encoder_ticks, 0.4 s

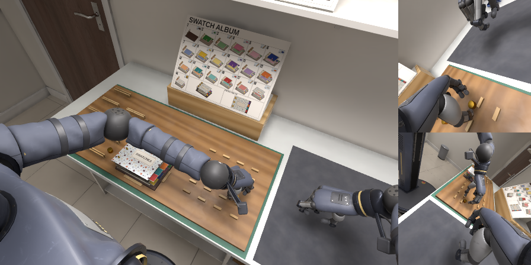R joints 69 74 -80 77 124 -79 -94, 465 -433 115, 0 0 -100, 0 100 0, 17, tips 17 24 107, 17 69 107, 6 43 74, -10 40 66, -21 39 60. L joints 66 -8 -94 83 32 -71 68, 456 -215 53, 0 0 -100, -86 50 0, 34, tips 15 -22 124, 24 -71 125, 7 -71 125, -10 -40 66, -21 -39 60. Torso joints 706. Base. Camera 92 -241 748, 58 29 -76, 48 -87 3
2833,2886,1142,2927,3462,1144,978,17,17,24,107,17,69,107,6,43,74,-10,40,66,-21,39,60,2796,1959,984,2988,2411,1240,2827,34,15,-22,124,24,-71,125,7,-71,125,-10,-40,66,-21,-39,60,706,0,0,2048

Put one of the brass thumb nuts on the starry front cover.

2832,2886,1142,2926,3462,1145,977,17,17,23,107,17,69,107,6,43,74,-10,40,65,-21,39,59,2781,1959,994,2986,2398,1233,2818,33,15,-22,124,24,-71,125,7,-71,125,-10,-41,66,-21,-39,59,706,0,0,2048
